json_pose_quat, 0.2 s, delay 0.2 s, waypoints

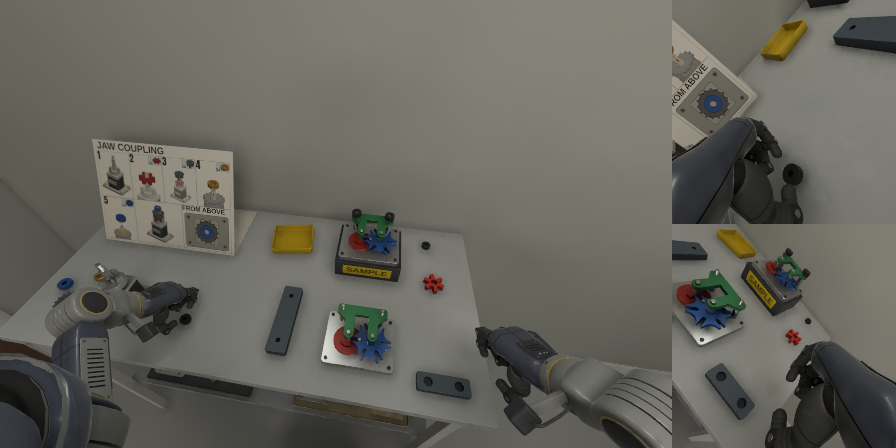R 322 -227 143, 0 0 -100, 94 34 0, 21, tips 16 21 107, 17 72 108, 6 44 74, -10 40 66, -21 39 60. L 378 433 22, 0 0 -100, -97 26 0, 21, tips 17 -22 106, 17 -71 107, 6 -43 74, -10 -40 66, -22 -39 60. Base. Camera 111 13 685, 69 11 -72, 16 -99 0
{"right": {"position": [0.322, -0.227, 0.143], "rotation": [0.000, -0.574, -0.819, -0.001], "gripper": 0.021, "thumb": [0.016, 0.021, 0.107], "index": [0.017, 0.072, 0.108], "middle": [0.006, 0.044, 0.074], "ring": [-0.010, 0.040, 0.066], "little": [-0.021, 0.039, 0.060]}, "left": {"position": [0.378, 0.433, 0.022], "rotation": [0.001, -0.609, 0.793, 0.001], "gripper": 0.021, "thumb": [0.017, -0.022, 0.106], "index": [0.017, -0.071, 0.107], "middle": [0.006, -0.043, 0.074], "ring": [-0.010, -0.040, 0.066], "little": [-0.022, -0.039, 0.060]}, "base": [0.000, 0.000, 0.000]}

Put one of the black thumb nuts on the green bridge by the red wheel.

{"right": {"position": [0.322, -0.227, 0.142], "rotation": [0.004, -0.577, -0.817, 0.000], "gripper": 0.022, "thumb": [0.016, 0.023, 0.108], "index": [0.016, 0.072, 0.108], "middle": [0.006, 0.043, 0.074]}, "left": {"position": [0.378, 0.432, 0.005], "rotation": [-0.001, -0.607, 0.795, -0.002], "gripper": 0.014, "thumb": [0.017, -0.026, 0.106], "index": [0.017, -0.065, 0.108], "middle": [0.007, -0.043, 0.074], "little": [-0.021, -0.039, 0.060]}}
